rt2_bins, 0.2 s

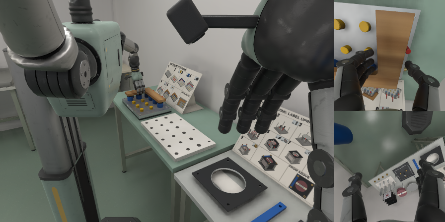R 402 -536 499, 0 0 -100, 0 100 0, 126, tips 0 -75 145, 23 74 147, 0 74 147, -23 74 147. L 103 759 78, 9 1 -100, -50 87 -4, 72, tips 0 46 145, 23 -43 147, 0 -44 147, -23 -43 147. Base. Camera 306 -680 622, 1 89 -45, 100 0 1

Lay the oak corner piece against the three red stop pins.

0 128 128 128 128 128 128 0 128 128 128 128 128 128 128 128 128 128 128 128 128 128 138 128 128 128 108 128 128 128 128 128 128 128 128 128 128 128 128 128 128 128
